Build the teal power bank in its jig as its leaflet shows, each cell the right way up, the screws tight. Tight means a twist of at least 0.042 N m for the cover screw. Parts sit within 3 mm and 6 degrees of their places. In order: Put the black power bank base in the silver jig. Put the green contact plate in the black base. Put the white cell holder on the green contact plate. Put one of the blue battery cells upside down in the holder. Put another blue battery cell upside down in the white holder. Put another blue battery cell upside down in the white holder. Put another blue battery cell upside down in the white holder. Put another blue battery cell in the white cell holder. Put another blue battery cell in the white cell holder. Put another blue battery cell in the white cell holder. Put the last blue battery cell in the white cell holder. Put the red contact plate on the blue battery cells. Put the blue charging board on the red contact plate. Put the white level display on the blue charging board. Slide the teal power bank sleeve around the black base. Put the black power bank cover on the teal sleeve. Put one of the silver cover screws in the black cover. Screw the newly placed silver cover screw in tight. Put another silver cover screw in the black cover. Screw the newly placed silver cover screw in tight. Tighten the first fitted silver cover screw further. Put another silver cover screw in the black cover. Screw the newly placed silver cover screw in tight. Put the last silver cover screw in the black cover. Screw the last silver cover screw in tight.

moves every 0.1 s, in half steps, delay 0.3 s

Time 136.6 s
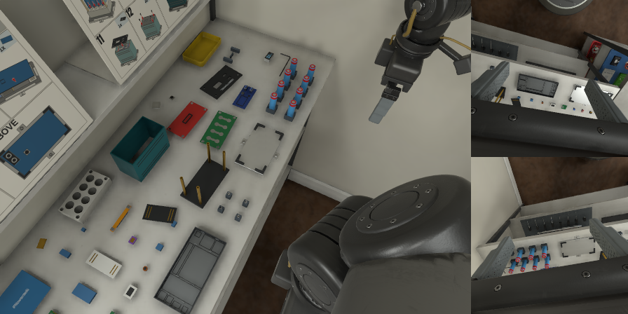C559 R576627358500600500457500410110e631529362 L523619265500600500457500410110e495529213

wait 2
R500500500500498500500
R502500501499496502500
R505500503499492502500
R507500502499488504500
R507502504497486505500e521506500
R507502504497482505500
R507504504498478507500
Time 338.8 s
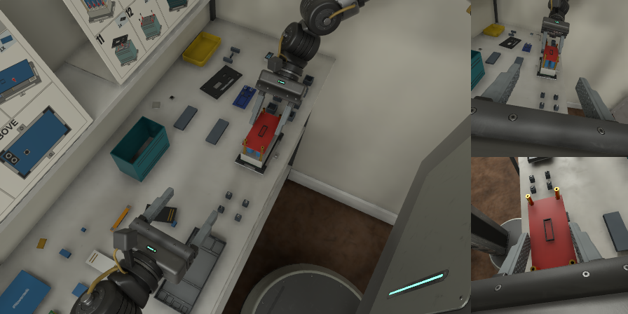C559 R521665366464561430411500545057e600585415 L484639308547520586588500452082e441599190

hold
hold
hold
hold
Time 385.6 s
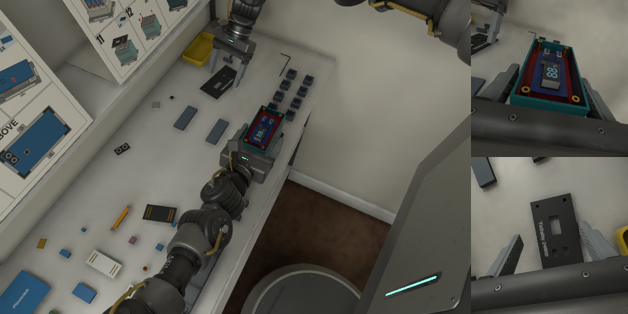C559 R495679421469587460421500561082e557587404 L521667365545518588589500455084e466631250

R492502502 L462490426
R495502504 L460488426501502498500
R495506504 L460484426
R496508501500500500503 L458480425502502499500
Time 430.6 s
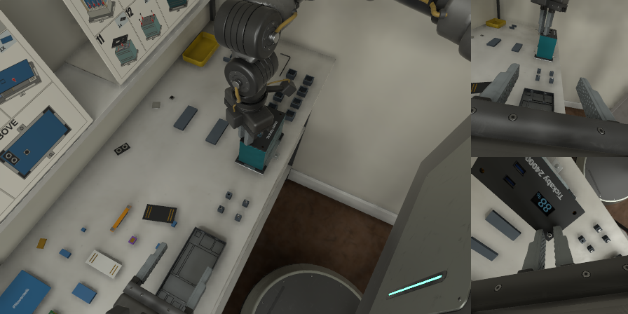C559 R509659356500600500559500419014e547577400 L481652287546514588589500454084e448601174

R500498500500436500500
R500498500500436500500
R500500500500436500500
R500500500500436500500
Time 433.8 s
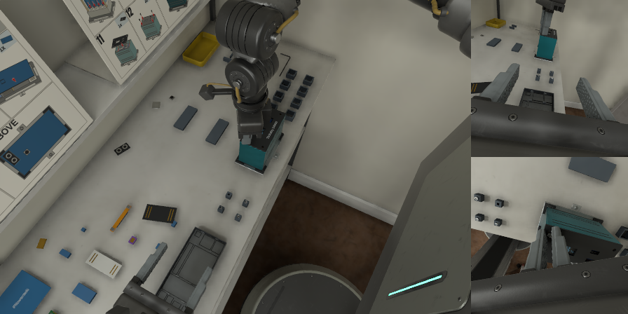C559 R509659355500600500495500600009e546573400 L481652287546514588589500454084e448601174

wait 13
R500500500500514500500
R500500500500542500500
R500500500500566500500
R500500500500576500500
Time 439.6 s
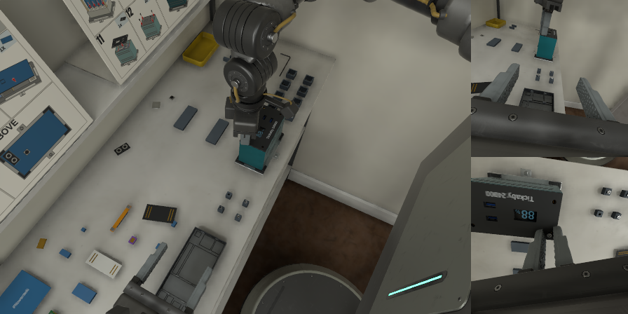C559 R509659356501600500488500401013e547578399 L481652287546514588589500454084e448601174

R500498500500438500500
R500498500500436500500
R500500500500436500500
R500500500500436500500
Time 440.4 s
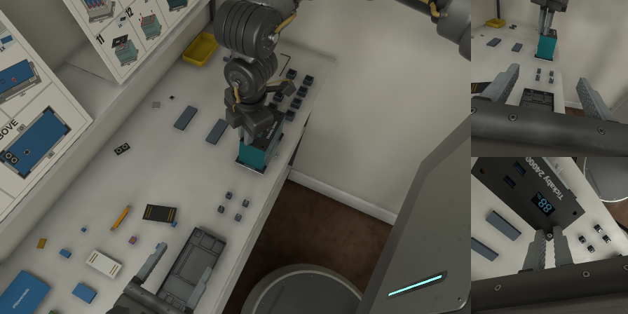C559 R509659356500600501559500419013e546577399 L481652287546514588589500454084e448601174

R502500499500436500500
R501500502500436500500
R501500502500436500500
R500500500500436500500
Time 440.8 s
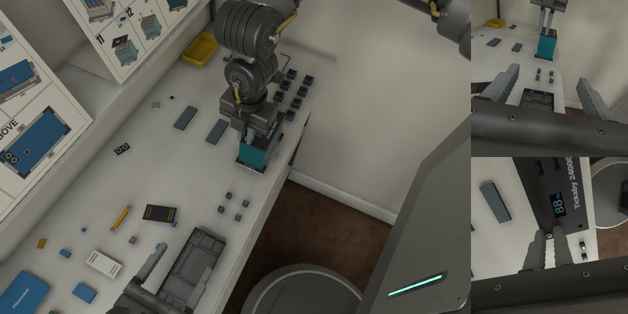C559 R510659356500600501589500454013e546577399 L481652287546514588589500454084e448601174

R500498500500436500500
R500498500500436500500
R500500500500436500500
R500500500500438500500
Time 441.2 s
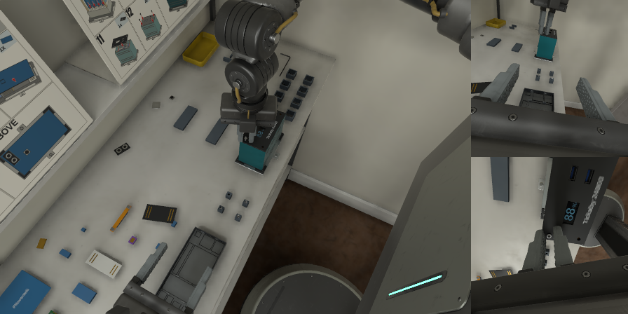C559 R510659356500600501600500499013e546576400 L481652287546514588589500454084e448601174

R500500500500438500500
R500500500500436500500
R502500499500436500500
R502500499500436500500
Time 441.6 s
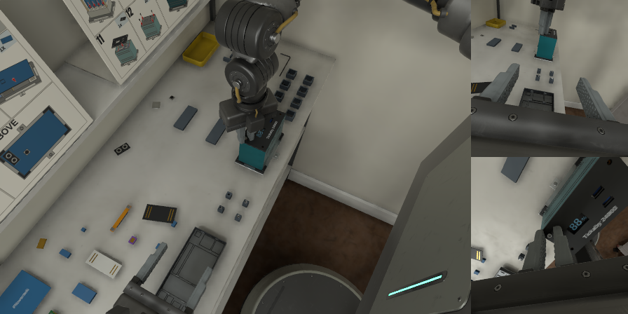C559 R509659356500600501590500543013e546575400 L481652287546514588589500454084e448601174

R500500500500436500500
R500500500500436500500
R500500500500436500500
R500500500500438500500
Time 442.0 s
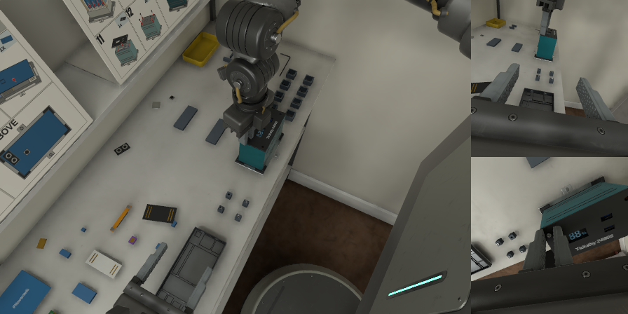C559 R510659356500600501561500579013e546574400 L481652287546514588589500454084e448601174

R500498500500448500500
R500498500500472500500
hold
hold
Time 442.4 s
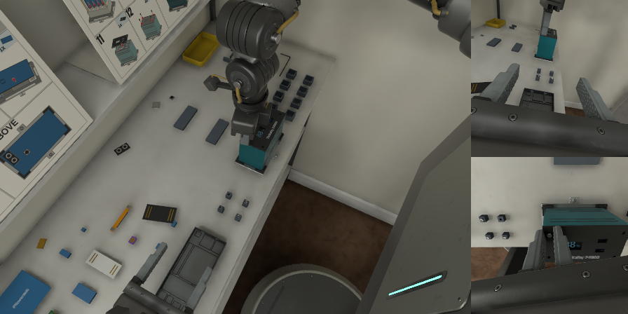C559 R509659356499600501520500598013e546574400 L481652287546514588589500454084e448601174

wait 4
R500500500500500500496
hold
R500500500500500500497
R502500499500500500497
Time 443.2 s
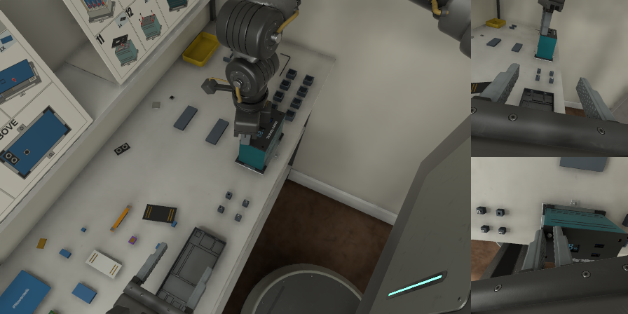C559 R509659356499600500513500599013e546573400 L481652287546514588589500454084e448601174

hold
R500500500
hold
hold
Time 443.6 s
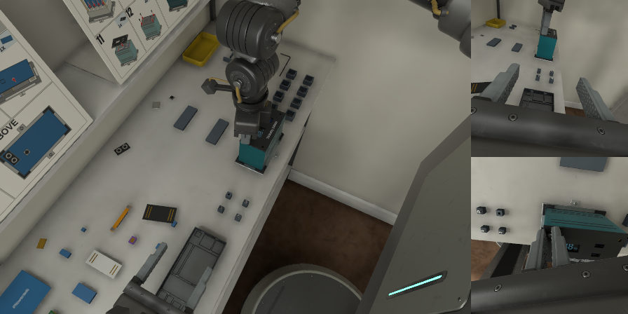C559 R510659356499600500513500599009e546573400 L481652287546514588589500454084e448601174

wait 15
R500500500500514500500
R500500500500546500500
R500500500500572500500
R500500500500582500500
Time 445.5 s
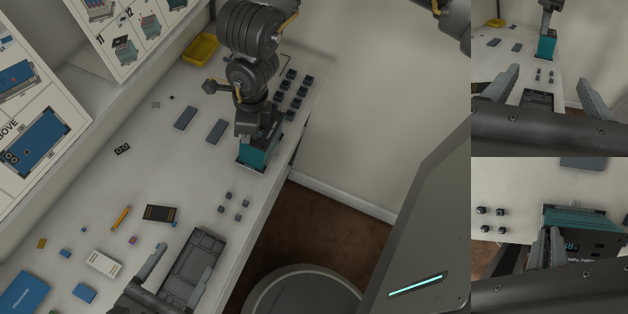C559 R510659356500600500514500599006e546573400 L481652287546514588589500454084e448601174

R500500500500582500500
R500500500500582500500
R500500500501582502500
R500500500501584502500
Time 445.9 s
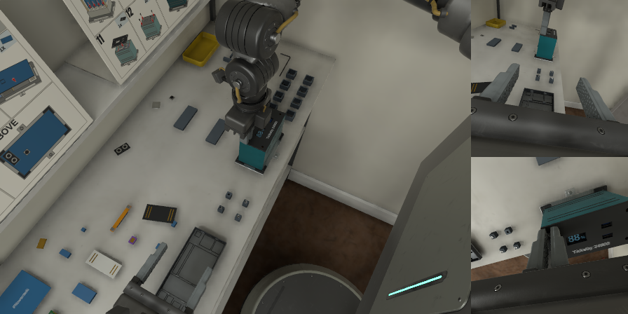C559 R510659356500600501560500580006e546575400 L481652287546514588589500454084e448601174

R500500500500582500500
R500500500500582500500
R500500500500582500500
R500500500500584500500
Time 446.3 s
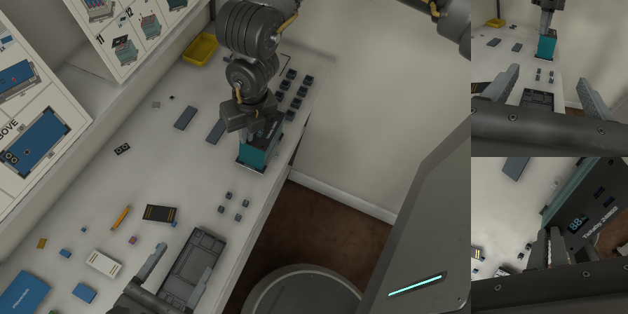C559 R509659356499600501595500533006e547577400 L481652287546514588589500454084e448601174

R500500500500582500500
R500500500500582500500
R500500500500582500500
R500500500500584500500
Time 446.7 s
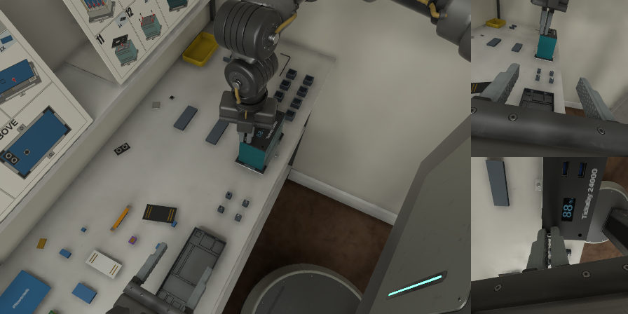C559 R509659356500600501596500474006e546578399 L481652287546514588589500454084e448601174

R500500500500582500500
R500500500500582500500
R500500500500582500500
R500500500500582500500
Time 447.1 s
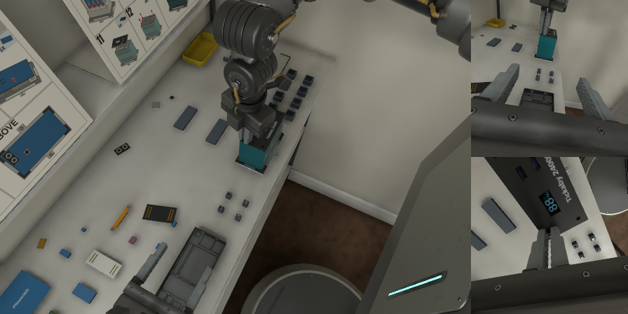C559 R509659356501600501565500424006e546578399 L481652287546514588589500454084e448601174

R500500500500582500500
R500500500500568500500
R500500500500536500500
hold
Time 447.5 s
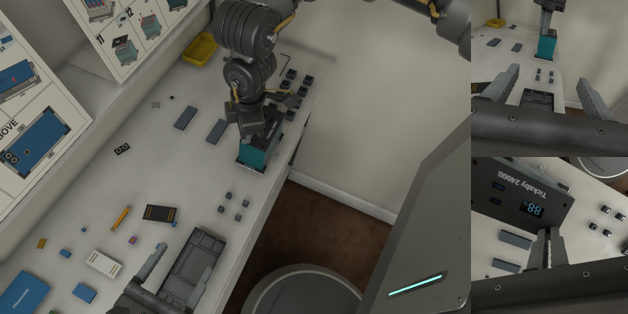C559 R509659356501600500511500401006e546578399 L481652287546514588589500454084e448601174

hold
R500500500500500500514
R500500500500500500507
hold
hold
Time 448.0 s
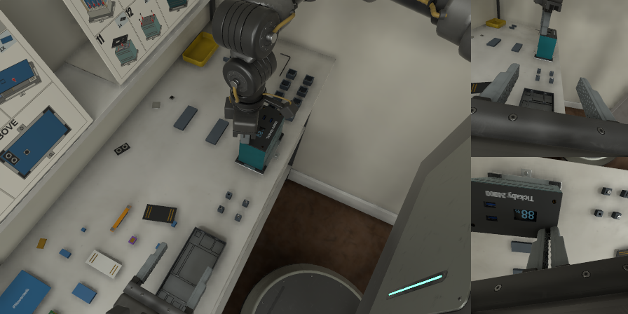C559 R509659356501600500488500401006e546578399 L481652287546514588589500454084e448601174

hold
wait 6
R500500500500488500500
R502500499500464500500
R502500499500444500500
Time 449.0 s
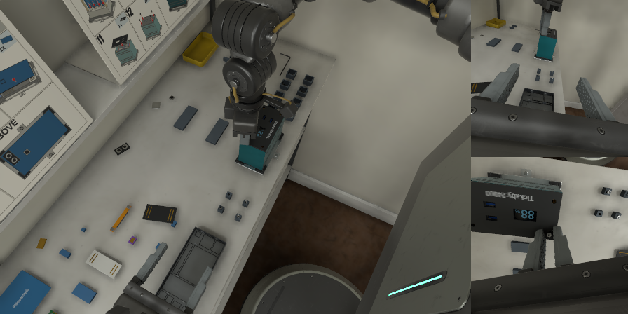C559 R509659356501600500488500401013e546578399 L481652287546514588589500454084e448601174

R500500500500436500500
R500500500500436500500
R500498500500436500500
R501498502500436500500
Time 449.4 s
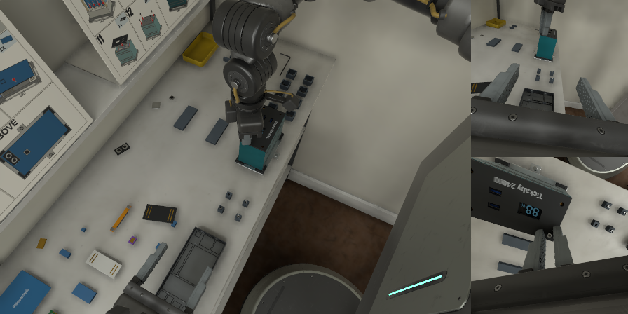C559 R509659356501600500516500401013e546578399 L481652287546514588589500454084e448601174

R501500502500436500500
R502500499500438500500
R502500499500436500500
R500500500500436500500
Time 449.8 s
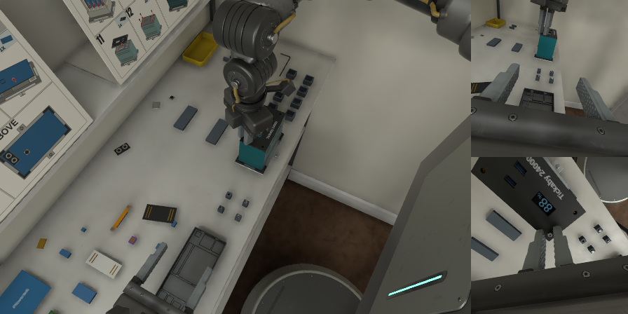C559 R509659356501600501559500419013e546577399 L481652287546514588589500454084e448601174

R501500502500436500500
R500500500500436500500
R500500500500436500500
R500500500500436500500
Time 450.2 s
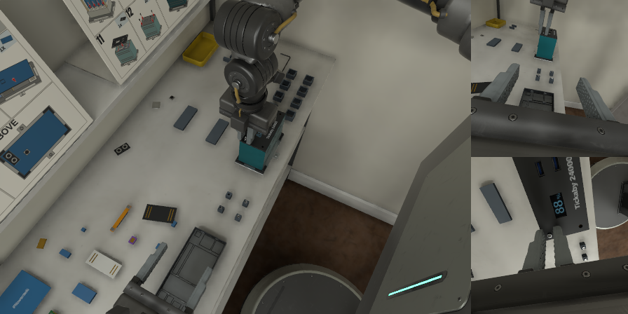C559 R509659356500600501589500454013e546576399 L481652287546514588589500454084e448601174

R500498500500438500500
R499498498500436500500
R499500498500436500500
R500502500500436500500
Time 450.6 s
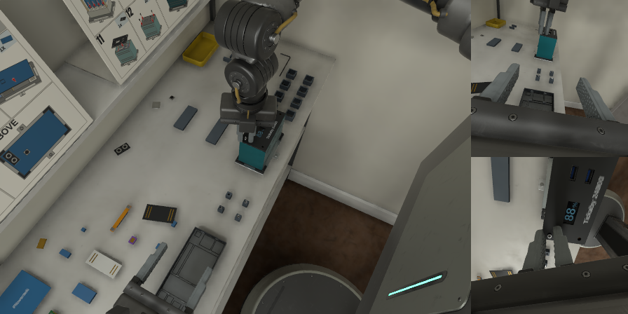C559 R509659356500600501600500499013e546576399 L481652287546514588589500454084e448601174

R500500500500436500500
R502500499500436500500
R502500499500436500500
R501500502500438500500
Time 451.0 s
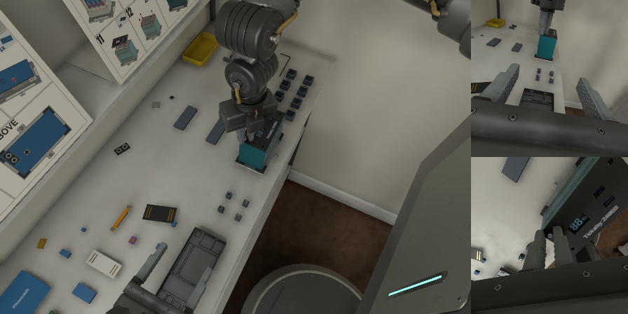C559 R509659356500600501590500543013e546575399 L481652287546514588589500454084e448601174

R498500501500438500500
R500500500500436500500
R500498500500436500500
R500498500500436500500
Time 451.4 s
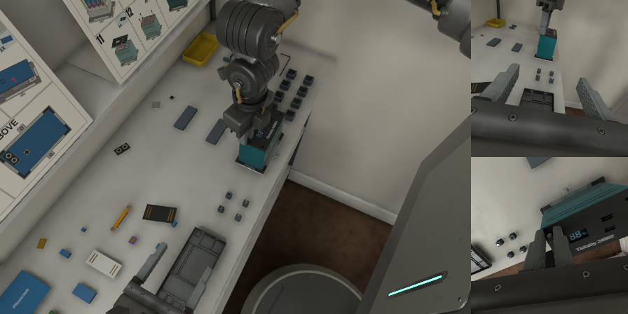C559 R509659356499600501561500579013e546574400 L481652287546514588589500454084e448601174

R500500500500448500500
R500500500500472500500
R501500502
hold
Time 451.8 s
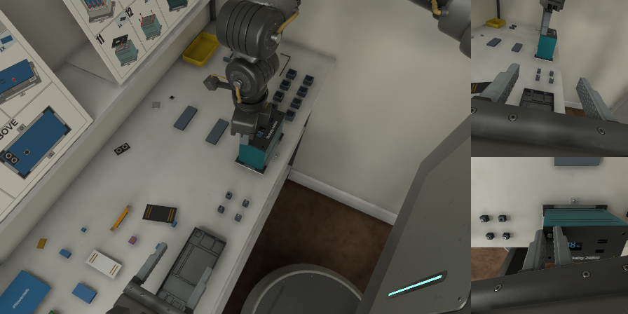C559 R509659356499600501520500598013e546574400 L481652287546514588589500454084e448601174

R502500499
hold
hold
hold
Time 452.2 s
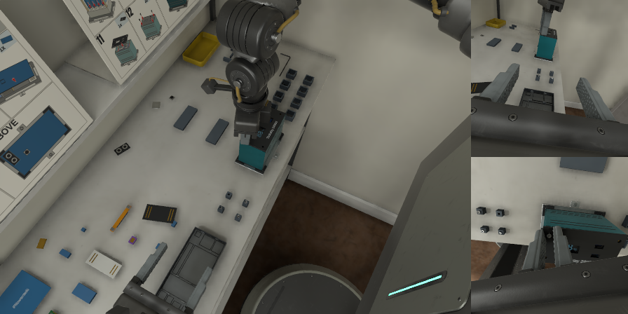C559 R509659356499600500512500599013e546573400 L481652287546514588589500454084e448601174

R500500500500500500496
hold
hold
R500500500500500500497
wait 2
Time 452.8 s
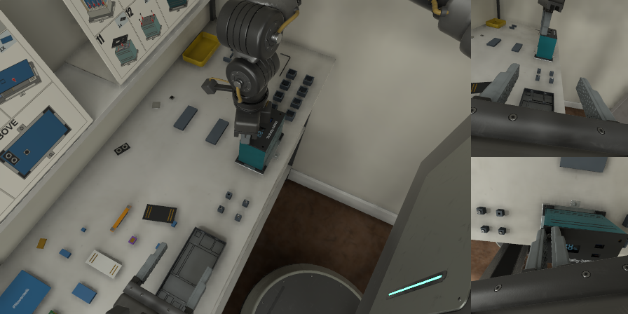C559 R509659356499600500513500599008e546573400 L481652287546514588589500454084e448601174

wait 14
R500500500500514500500
R500500500500546500500
R500500500500572500500
R500500500500582500500
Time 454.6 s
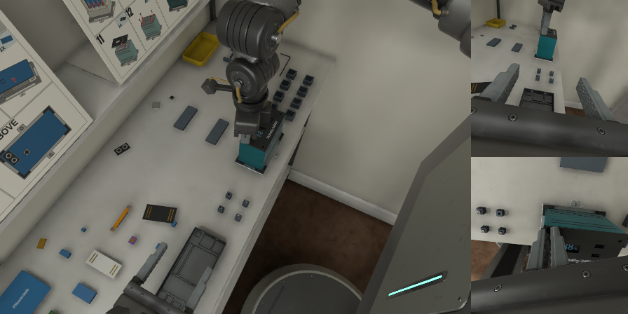C559 R509659356499600500513500599006e546573400 L481652287546514588589500454084e448601174

R500500500500582500500
R500500500500582500500
R500500500500582500500
R500500500500582500500
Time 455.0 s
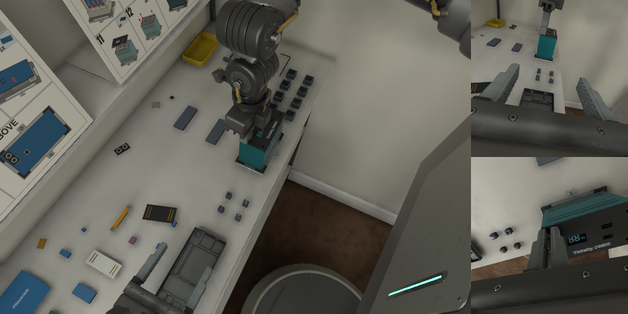C559 R509659356499600501560500580006e546575400 L481652287546514588589500454084e448601174

R500500500501582502500
R500500500501584502500
R500500500500582500500
R500500500500582500500
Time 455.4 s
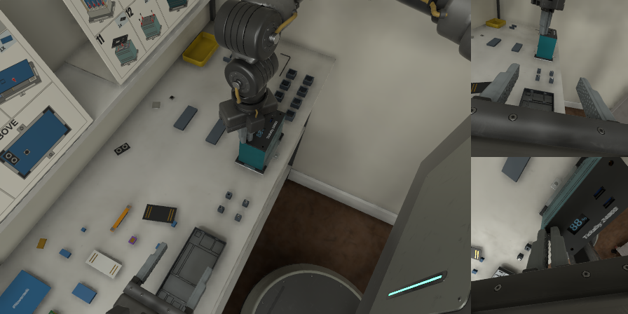C559 R509659356500600501594500533006e546577399 L481652287546514588589500454084e448601174

R500500500500582500500
R500500500500582500500
R500500500500582500500
R500500500500582500500
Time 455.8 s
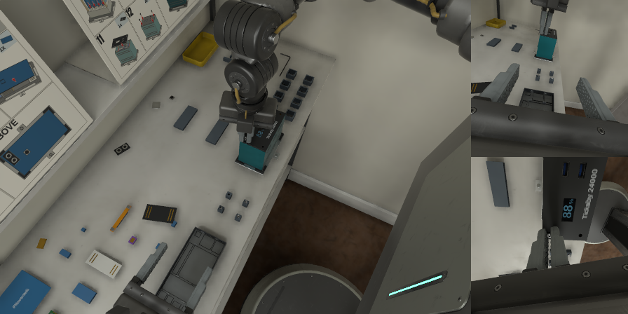C559 R509659356500600502596500474006e546578399 L481652287546514588589500454084e448601174

R500500500500582500500
R500500500500584500500
R500500500500582500500
R500500500500582500500
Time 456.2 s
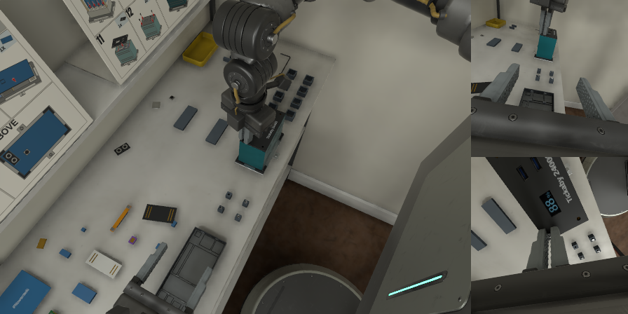C559 R509659356501600501565500424006e546578399 L481652287546514588589500454084e448601174

R500500500500582500500
R500500500501568502500
R500500500501536502500
R500500500500510500500
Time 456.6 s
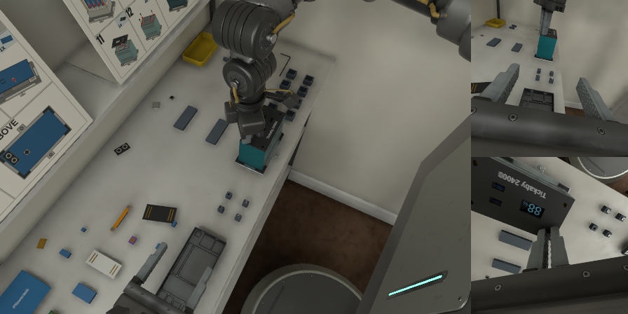C559 R509659356502600500511500401006e546578399 L481652287546514588589500454084e448601174

hold
hold
R500500500500500500515
R500500500500500500507
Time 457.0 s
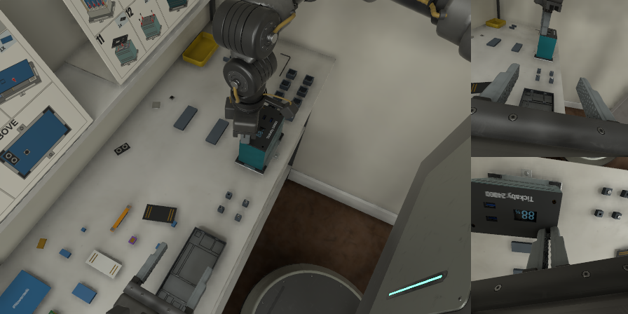C559 R509659356501600500487500401006e546578399 L481652287546514588589500454084e448601174

hold
hold
hold
hold
hold
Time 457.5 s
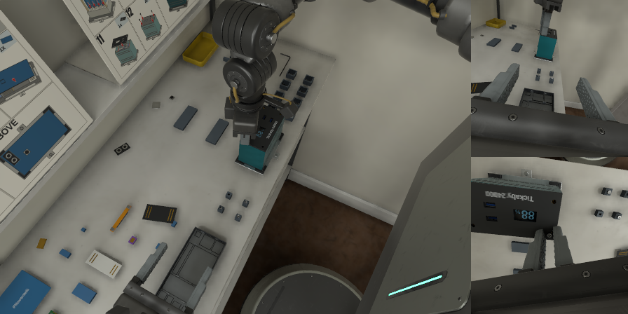C559 R509659356501600500487500401013e546578399 L481652287546514588589500454084e448601174

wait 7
R500500500500488500500
R500500500500464500500
R500500500500446500500
R502500499500436500500
R502500499500436500500
R502500499500436500500
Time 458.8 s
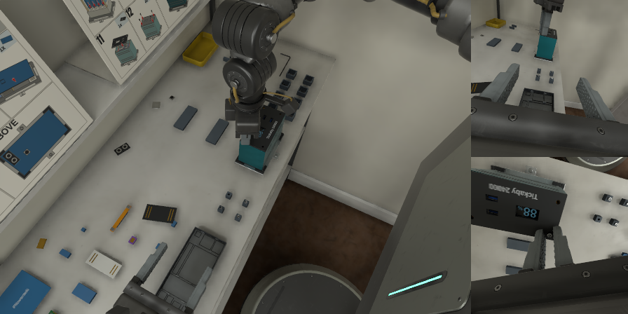C559 R509659356501600501504500400013e546578399 L481652287546514588589500454084e448601174

R500500500500436500500
R500500500500436500500
R501500502500436500500
R501500502500436500500
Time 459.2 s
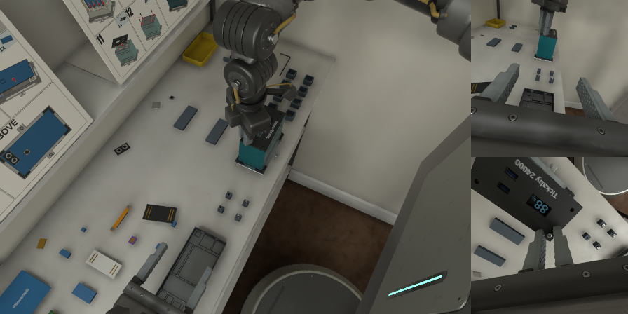C559 R510659356501600501548500412013e546577399 L481652287546514588589500454084e448601174

R500500500500436500500
R500500500500436500500
R500500500500436500500
R500500500500436500500
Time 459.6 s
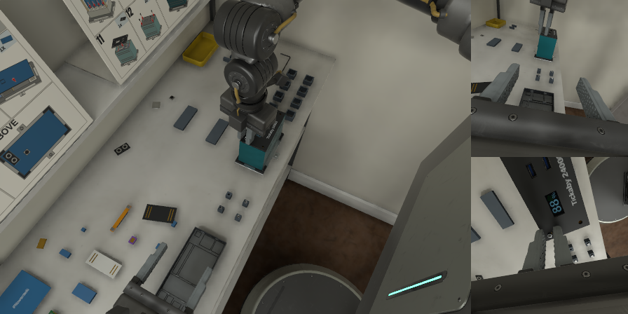C559 R509659356500600501583500444013e546577399 L481652287546514588589500454084e448601174

R500500500500438500500
R500500500500438500500
R501500502500436500500
R501500502500436500500
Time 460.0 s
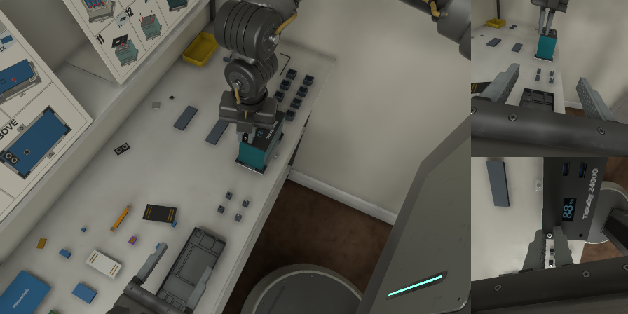C559 R509659356500600501599500487013e546576399 L481652287546514588589500454084e448601174

R500500500500436500500
R500500500500436500500
R502500499500436500500
R502500499500436500500
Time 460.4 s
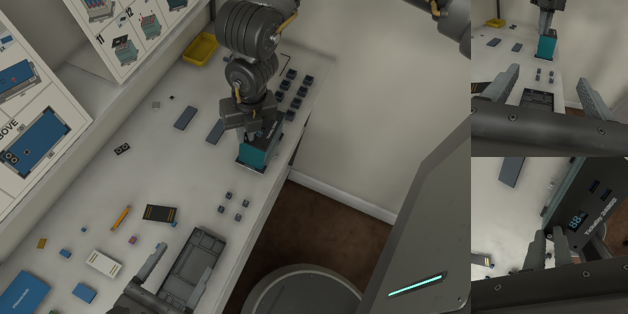C559 R509659356500600501596500527013e546575400 L481652287546514588589500454084e448601174

R500500500500436500500
R498500501500436500500
R500500500500436500500
R500500500500438500500
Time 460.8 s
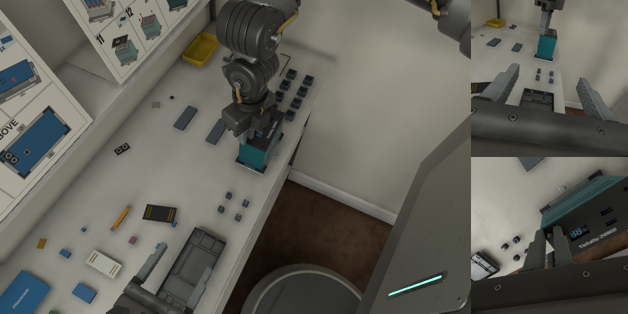C559 R509659356499600501570500572013e546575400 L481652287546514588589500454084e448601174

R502500499500438500500
R500500500500448500500
R500500500500472500500
hold
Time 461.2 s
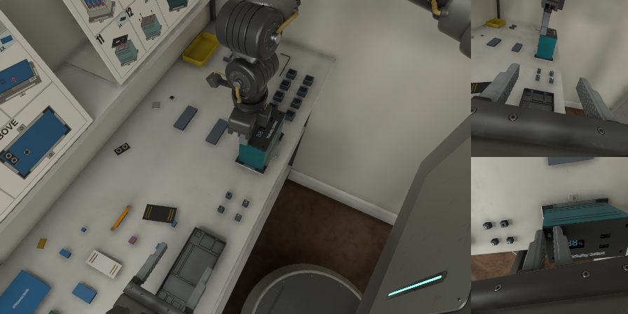C559 R509659356499600500530500595013e546574400 L481652287546514588589500454084e448601174

hold
hold
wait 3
R500500500500500500496
hold
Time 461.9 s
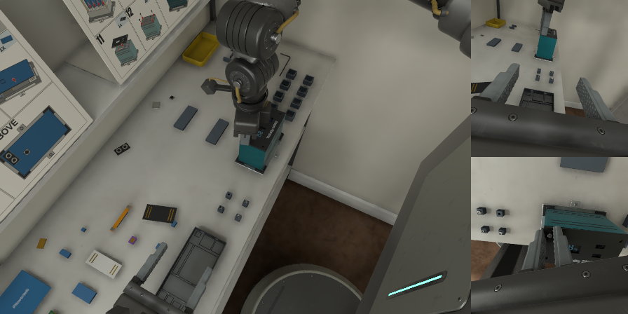C559 R509659356499600500513500599013e546573400 L481652287546514588589500454084e448601174

hold
R500500500500500500497
hold
hold
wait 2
